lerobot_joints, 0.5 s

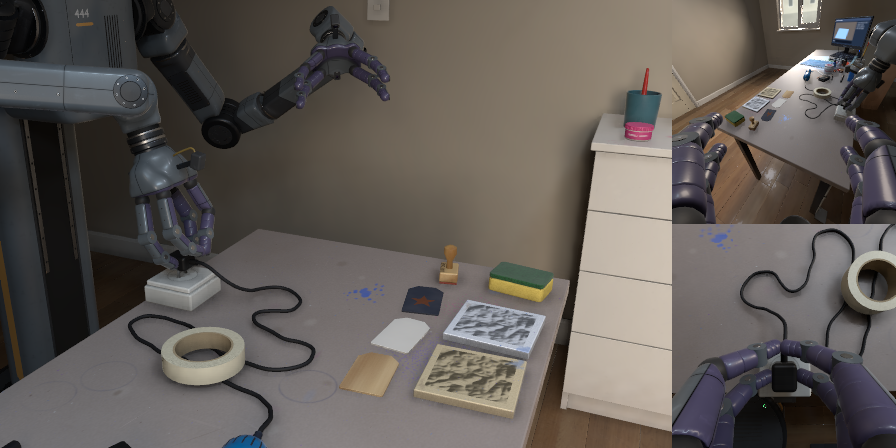R joints 58 83 -68 123 -112 68 -48, 531 -290 822, 35 0 -94, 1 -100 0, 0, tips 22 -11 171, 22 4 168, -22 23 175, -22 -23 175. L joints 10 30 10 112 -95 79 -140, 608 156 1029, 45 -80 -39, -88 -46 -8, 151, tips 22 88 176, 22 -88 176, -22 -88 176, -22 88 176. Torso joints 555. Camera 1165 -1153 1252, -37 86 -34, 92 40 1
{"right_j1.pos": 58.0, "right_j2.pos": 83.5, "right_j3.pos": -68.1, "right_j4.pos": 122.7, "right_j5.pos": -111.8, "right_j6.pos": 68.0, "right_j7.pos": -48.2, "right_grip.pos": 0, "right_thumb_x.pos": 22.1, "right_thumb_y.pos": -10.7, "right_thumb_z.pos": 170.6, "right_index_x.pos": 22.1, "right_index_y.pos": 4.0, "right_index_z.pos": 168.2, "right_middle_x.pos": -22.1, "right_middle_y.pos": 23.3, "right_middle_z.pos": 174.8, "right_ring_x.pos": -22.1, "right_ring_y.pos": -23.5, "right_ring_z.pos": 174.8, "left_j1.pos": 10.4, "left_j2.pos": 29.5, "left_j3.pos": 9.9, "left_j4.pos": 112.3, "left_j5.pos": -95.3, "left_j6.pos": 79.0, "left_j7.pos": -140.1, "left_grip.pos": 100, "left_thumb_x.pos": 22.1, "left_thumb_y.pos": 87.6, "left_thumb_z.pos": 175.9, "left_index_x.pos": 22.1, "left_index_y.pos": -87.7, "left_index_z.pos": 175.8, "left_middle_x.pos": -22.1, "left_middle_y.pos": -87.7, "left_middle_z.pos": 175.8, "left_ring_x.pos": -22.1, "left_ring_y.pos": 87.7, "left_ring_z.pos": 175.8, "t1.pos": 555.0}

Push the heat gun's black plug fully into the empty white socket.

{"right_j1.pos": 57.1, "right_j2.pos": 83.0, "right_j3.pos": -68.7, "right_j4.pos": 122.1, "right_j5.pos": -112.8, "right_j6.pos": 66.8, "right_j7.pos": -48.0, "right_grip.pos": 0, "right_thumb_x.pos": 22.1, "right_thumb_y.pos": -5.5, "right_thumb_z.pos": 168.3, "right_index_x.pos": 22.1, "right_index_y.pos": -2.9, "right_index_z.pos": 165.0, "right_middle_x.pos": -22.1, "right_middle_y.pos": -6.6, "right_middle_z.pos": 161.9, "right_ring_x.pos": -22.1, "right_ring_y.pos": 6.4, "right_ring_z.pos": 162.0, "left_j1.pos": 10.5, "left_j2.pos": 29.5, "left_j3.pos": 9.9, "left_j4.pos": 112.3, "left_j5.pos": -95.3, "left_j6.pos": 79.0, "left_j7.pos": -140.0, "left_grip.pos": 100, "left_thumb_x.pos": 22.1, "left_thumb_y.pos": 87.6, "left_thumb_z.pos": 175.9, "left_index_x.pos": 22.1, "left_index_y.pos": -87.7, "left_index_z.pos": 175.8, "left_middle_x.pos": -22.1, "left_middle_y.pos": -87.7, "left_middle_z.pos": 175.8, "left_ring_x.pos": -22.1, "left_ring_y.pos": 87.7, "left_ring_z.pos": 175.8, "t1.pos": 554.8}
